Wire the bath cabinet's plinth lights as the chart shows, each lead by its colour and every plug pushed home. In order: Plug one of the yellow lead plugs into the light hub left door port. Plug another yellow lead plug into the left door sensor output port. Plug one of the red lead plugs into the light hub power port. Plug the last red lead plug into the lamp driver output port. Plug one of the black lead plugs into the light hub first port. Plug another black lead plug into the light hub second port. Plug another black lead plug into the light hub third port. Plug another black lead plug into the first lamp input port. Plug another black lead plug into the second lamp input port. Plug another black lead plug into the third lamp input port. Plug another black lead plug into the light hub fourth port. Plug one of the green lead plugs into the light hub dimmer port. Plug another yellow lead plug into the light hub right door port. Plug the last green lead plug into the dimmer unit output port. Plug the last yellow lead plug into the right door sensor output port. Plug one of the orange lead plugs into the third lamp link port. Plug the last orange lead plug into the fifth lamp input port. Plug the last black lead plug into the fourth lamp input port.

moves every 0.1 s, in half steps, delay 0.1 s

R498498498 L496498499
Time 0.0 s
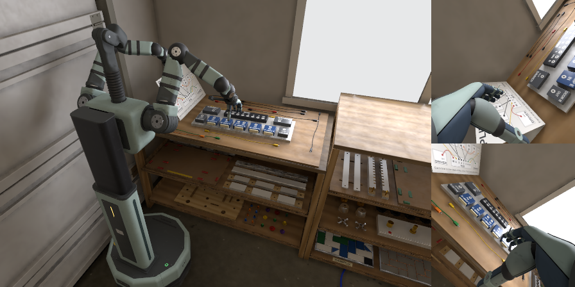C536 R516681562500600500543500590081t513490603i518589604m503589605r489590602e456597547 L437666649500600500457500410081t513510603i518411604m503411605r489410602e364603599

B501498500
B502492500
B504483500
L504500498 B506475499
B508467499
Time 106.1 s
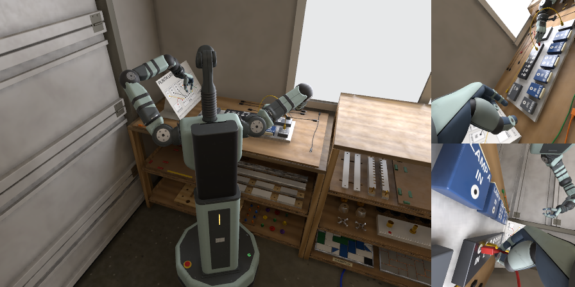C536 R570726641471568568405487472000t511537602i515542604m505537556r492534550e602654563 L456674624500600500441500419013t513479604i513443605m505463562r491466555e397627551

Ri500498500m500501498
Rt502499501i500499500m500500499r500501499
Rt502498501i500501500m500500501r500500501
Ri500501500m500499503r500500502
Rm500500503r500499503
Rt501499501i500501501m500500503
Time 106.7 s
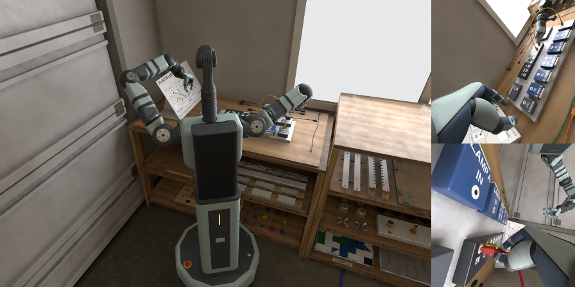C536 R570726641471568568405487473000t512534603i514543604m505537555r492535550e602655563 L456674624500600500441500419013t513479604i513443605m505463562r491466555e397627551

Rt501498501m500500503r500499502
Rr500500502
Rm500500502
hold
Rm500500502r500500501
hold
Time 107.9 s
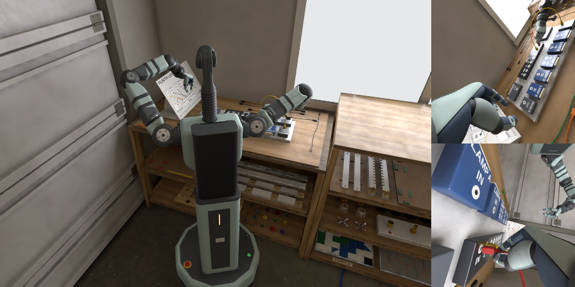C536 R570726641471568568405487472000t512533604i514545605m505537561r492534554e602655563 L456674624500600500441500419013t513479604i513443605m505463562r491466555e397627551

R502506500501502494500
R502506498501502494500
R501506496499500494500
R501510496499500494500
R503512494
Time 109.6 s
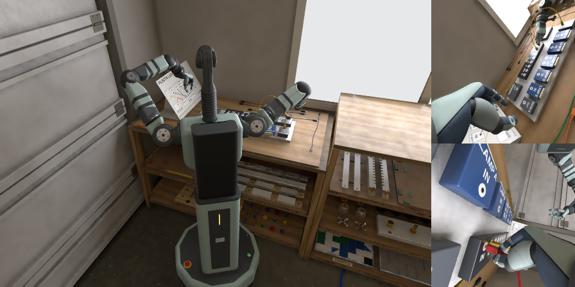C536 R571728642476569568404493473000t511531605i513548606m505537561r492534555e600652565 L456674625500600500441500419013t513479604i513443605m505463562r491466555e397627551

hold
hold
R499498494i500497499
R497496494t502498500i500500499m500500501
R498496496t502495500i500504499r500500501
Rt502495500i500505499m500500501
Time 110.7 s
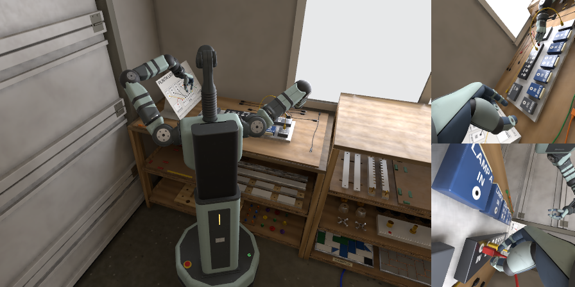C536 R570726641476569568404493473007t513525605i513553605m505537562r491534556e600650564 L456674624500600500441500419013t513479604i513443605m505463562r491466555e397627551

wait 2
R498498498
Rt500502500i500499500
R496498499t500506500i500496500
R496500499
R496500499t500505500i500496500
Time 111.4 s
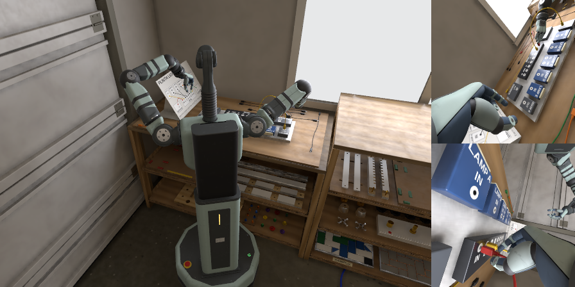C536 R570726641476569568404493473003t512528605i513552605m505537562r491534556e600650564 L456674625500600500441500419013t513479604i513443605m505463562r491466555e397627551

Rt500505500i500496500
Rt500505500i500496500
Rt500506499i500495500
Rt500502499i500498500
Rt502513495i502488495m500500499r500500499
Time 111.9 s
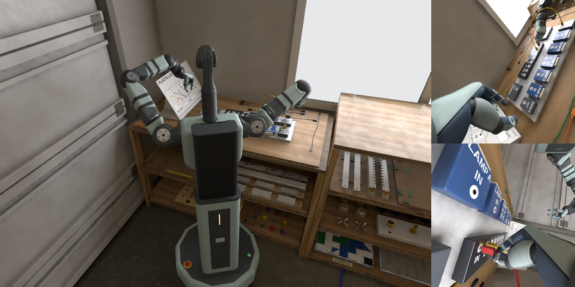C536 R570726641476569568404493473000t512533605i513548606m505537562r491534556e600650564 L456674625500600500441500419013t513479604i513443605m505463562r491466555e397627551

Rt504525489i505476488m500500497r500500497
Rt504531484i506471483
Rt503521490i504481490m500500497
Rt505518491m500500497r500500498
Rt506519489i504481488r500500498
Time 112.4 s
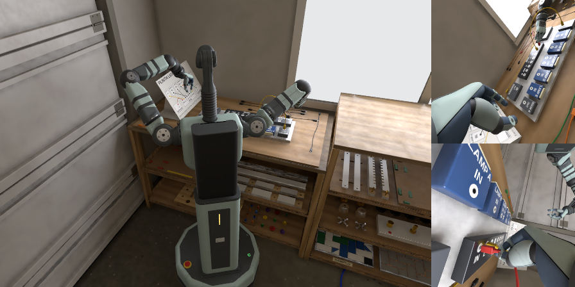C536 R570726642476569568404493473000t509542602i515539603m505537560r492534553e600650564 L456674625500600500441500419013t513479604i513443605m505463562r491466555e397627551

Rt507523486i505478485m500500497r500500498
Rt508526483i506475482r500500498
Rt508528481i506473480m500500498r500500498
Rt509527481i506474480m500500498r500501498
Rm500500498r500501498
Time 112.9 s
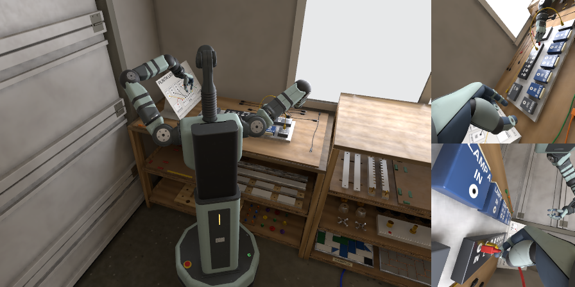C536 R570726641476569568404493473000t509546600i515536601m505537556r492534550e600650564 L456674625500600500441500419013t513479604i513443605m505463562r491466555e397627551

Rm500500498r500501498
Rm500500498
Rm500501498r500501499
hold
hold
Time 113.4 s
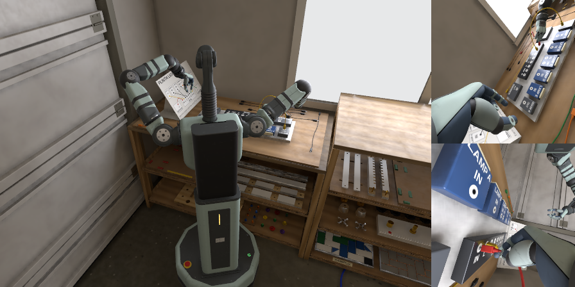C536 R570726641476569568404493473000t509546600i516535601m505538553r491536547e600650564 L456674625500600500441500419013t513479604i513443605m505463562r491466555e397627551

hold
hold
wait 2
Ri505477482
Rt507517489i504484489m500500502r500499501
Rt505498500i500501500m500498504r500498505
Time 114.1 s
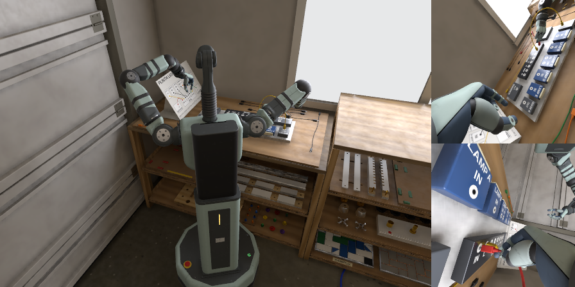C536 R570726641476569568404493473000t509546600i516535601m505538552r491536547e600650564 L456674625500600500441500419013t513479604i513443605m505463562r491466555e397627551

Rt503482504i497516504m500499506
Rt504478505i497519505m500499507r500499505
Rt504475506i496522505m500500506r500499505
Rt506474507i496524505m500500506
Rt504491502i498513502r500500502
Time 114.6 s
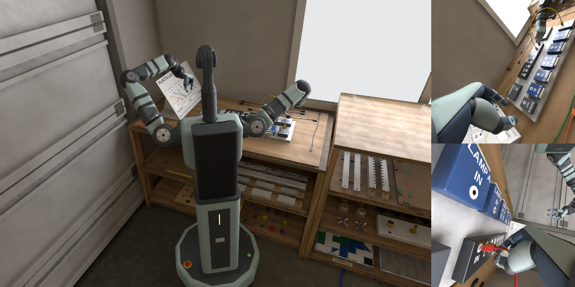C536 R570726641476569568404493473005t511527604i513552605m505537561r492534554e600650564 L456674624500600500441500419013t513479604i513443605m505463562r491466555e397627551

Rt501500500i500500501
R499496496t500504500i501495500
R503496494t499503500i501494499
Rm499500501
Rm499500500
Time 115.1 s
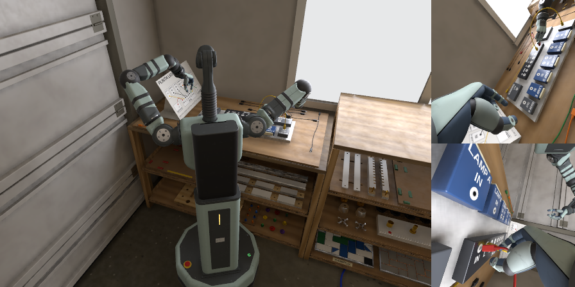C536 R570726641476569568404493473008t513525605i513555605m505537563r492534555e600650564 L456674625500600500441500419013t513479604i513443605m505463562r491466555e397627551

hold
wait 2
R498498496500504498500t500498500i500501500
R498498496500510498500t500497500i499503500m500500499e490486503
R498498498500516498500e485480506
R496498499500520498500m501500499
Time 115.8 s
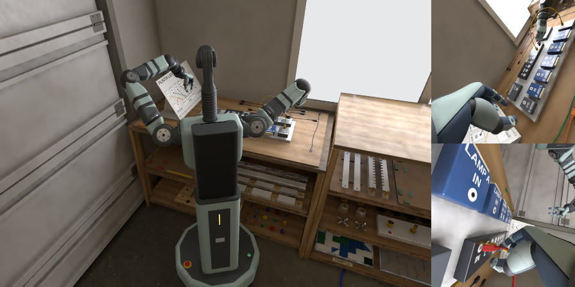C536 R571726641480569569403494478010t512523605i513555605m505537563r492534555e599648564 L456674624500600500441500419013t513479604i513443605m505463562r491466555e397627551

R494498497499522496500i500501500e478472505
R495500495499524496500e471468512
R495500495499524496500e468468516
R494500497499526496500e468472516
R494502497499526496500
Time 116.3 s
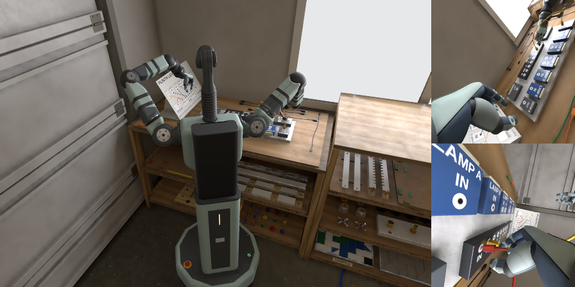C536 R570726640497570571400497499012t512522605i513556605m506537562r492534555e593640566 L456674625500600500441500419013t513479604i513443605m505463562r491466555e397627551

R493502495499524496500
R495504495499524496500
R496508497500522498500m499500501
R498512498500518498500
R498512498500512498500
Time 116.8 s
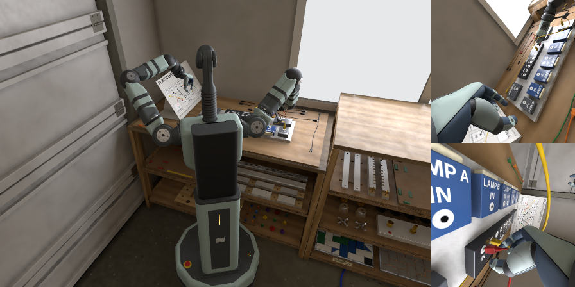C536 R570727640514571569402499520012t512522605i513556605m505537562r492534555e588636566 L456674624500600500441500419013t513479604i513443605m505463562r491466555e397627551

R500508498500506498500m500499501
hold
hold
R500500498
hold
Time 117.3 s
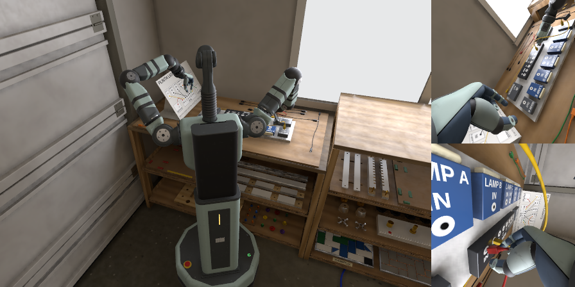C536 R570729640518571569403501524011t512522605i513556605m505536563r492534555e587635567 L456674624500600500441500419013t513479604i513443605m505463562r491466555e397627551

hold
Rm500501500
hold
hold
hold
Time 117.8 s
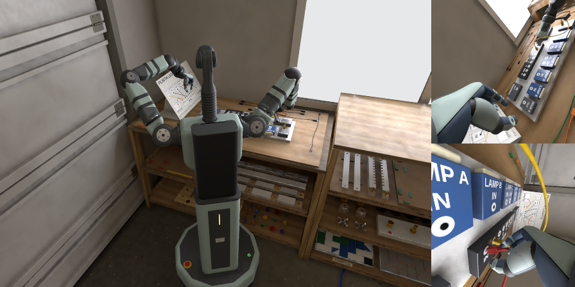C536 R570729639518571568403501524012t512522605i513556605m505537562r492534555e587635567 L456674624500600500441500419013t513479604i513443605m505463562r491466555e397627551

Rm500500501
hold
hold
R499500496496500502500
R497502494490498503500
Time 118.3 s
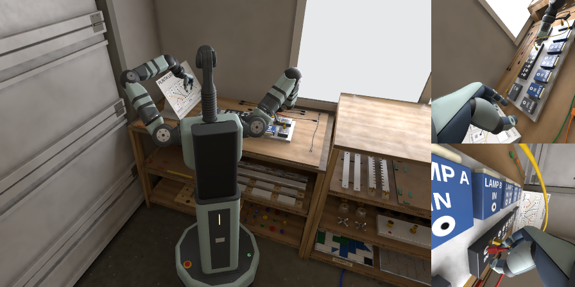C536 R570729639517571568403500524012t512522605i513557605m505537562r492534555e587635567 L456674624500600500441500419013t513479604i513443605m505463562r491466555e397627551

R497502494488498504500
R498502496488498504500
R496502497486498504500
R496504497488498504500
hold
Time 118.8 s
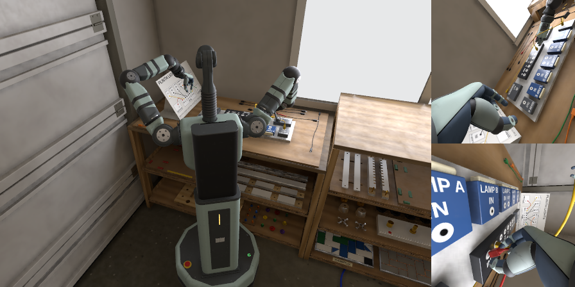C536 R569730638513579560403500523012t512522605i513557605m505537562r492534555e585634568 L456674624500600500441500419013t513479604i513443605m505463562r491466555e397627551

R498500498498500500500
hold
hold
R500500498
hold
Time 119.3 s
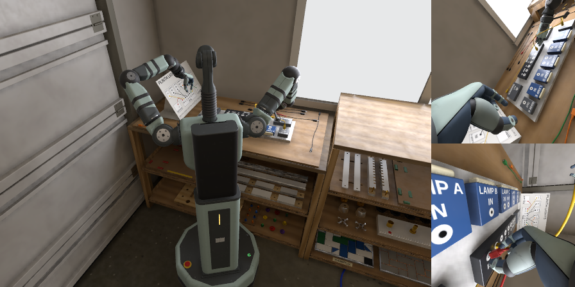C536 R569730638513580559403499522012t512522605i513557605m505537562r492534555e585634568 L456674624500600500441500419013t513479604i513443605m505463562r491466555e397627551

hold
hold
R500500498494500501500m500499501
R499500496488500502500
hold
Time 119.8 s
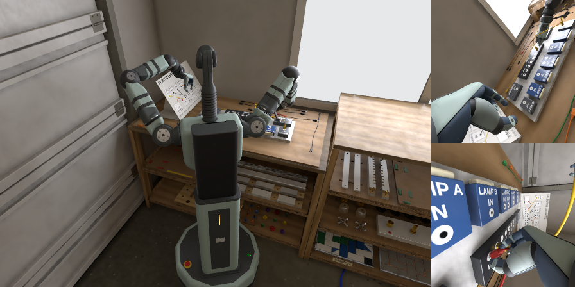C536 R569730638513582556403499522012t512522605i513557605m505536563r492534555e585634569 L456674624500600500441500419013t513479604i513443605m505463562r491466555e397627551

R500500498496500501500
hold
Rm500501500
Rt500502500
Rt500505500i500497500
Rt500506500i500496500
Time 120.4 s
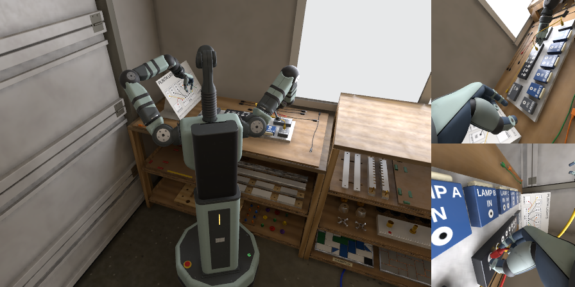C536 R569730638512584554403500522011t512523605i513556605m505537562r492534555e584634569 L456674624500600500441500419013t513479604i513443605m505463562r491466555e397627551

Rt500506500i500496500
Rt500506500i500496500
Rt500505499i500496500
Rt500500499i501495500
Rt501513496i502489497m500500499
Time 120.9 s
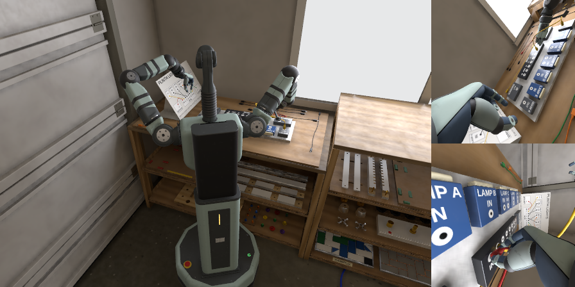C536 R569730637512584554403500522002t513529605i513552606m505537562r492534555e584634569 L456674624500600500441500419013t513479604i513443605m505463562r491466555e397627551

Rt503528488i505475488m500500497r500500498
Rt506539477i508465477
Rt506539475i508464475m500500497r500500497
Ri508465476m500500497
Rr500500498
